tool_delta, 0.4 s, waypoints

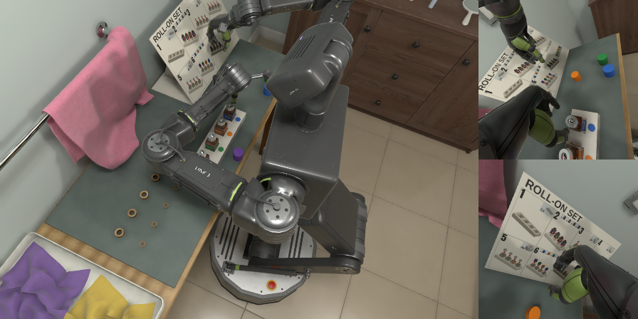R -19 853 953, 0 100 -1, -77 0 64, 33, tips 15 23 124, 23 71 125, 6 71 125, -10 41 66, -21 39 60. L 24 899 757, 0 100 -2, 26 -2 -96, 27, tips 15 -17 124, 15 -76 125, 6 -43 74, -10 -40 66, -22 -39 60. Base. Camera 1836, 5 87 49, 100 -6 0

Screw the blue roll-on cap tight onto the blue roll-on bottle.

R500500500500500500501t500500500i500500500m500500501r500500500l500499500 L500501495500500500501t500500500i500500500m500500500r500500500l500500500 B500500500
